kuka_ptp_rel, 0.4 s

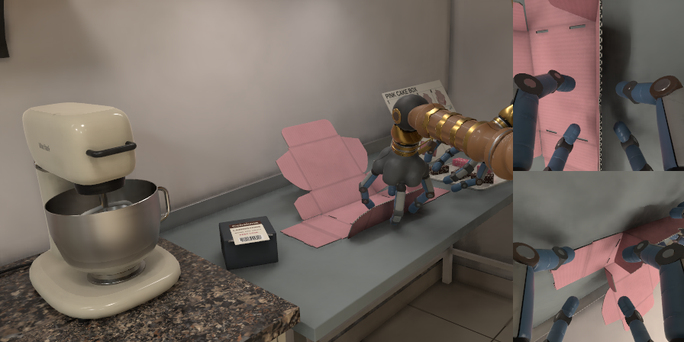R joints -33 -47 30 118 65 -41 -60, 394 -254 933, 58 51 -64, 48 42 77, 100, tips 0 -60 179, 60 0 179, 0 60 179, -60 0 179. L joints -7 -23 -20 119 -3 -75 60, 403 -3 907, 31 -24 -92, -79 -60 -11, 84, tips 0 48 179, 59 0 179, 0 -56 179, -49 0 179. Torso joints 605. Base. Camera -217 995 1351, 73 -63 -27, -67 -74 -8

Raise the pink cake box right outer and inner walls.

R: PTP_REL {A1 -0.02, A2 0.00, A3 0.04, A4 -0.03, A5 0.07, A6 0.00, A7 -0.04}
R: GRIP(99.4)
L: PTP_REL {A1 -0.83, A2 -2.90, A3 1.52, A4 0.42, A5 2.46, A6 7.11, A7 -2.99}
L: GRIP(66.7)
L: SET_thumb({thumb_x 0.0, thumb_y -7.5, thumb_z 0.0})
L: SET_index({index_x -6.5, index_y 0.0, index_z 0.0})
L: SET_middle({middle_x 0.0, middle_y 6.9, middle_z 0.0})
L: SET_ring({ring_x 6.9, ring_y 0.0, ring_z 0.0})
